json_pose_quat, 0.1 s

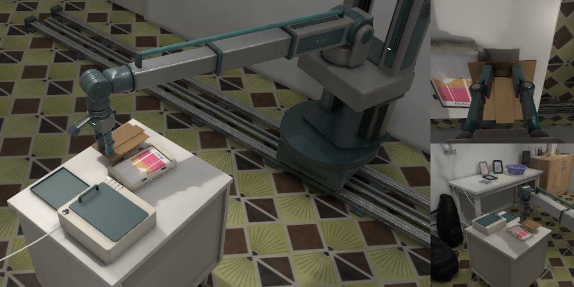R 1032 15 57, -3 1 -100, 28 -96 -2, 29. Base. Camera 1433 1148 1128, -43 -61 -66, -84 54 5
{"arm": {"position": [1.032, 0.015, 0.057], "rotation": [0.006, -0.990, -0.141, 0.013], "gripper": 0.029}, "base": [0.000, 0.000, 0.000]}

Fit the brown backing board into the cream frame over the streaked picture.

{"arm": {"position": [1.015, 0.076, 0.059], "rotation": [0.018, -0.993, -0.110, 0.034], "gripper": 0.019}}
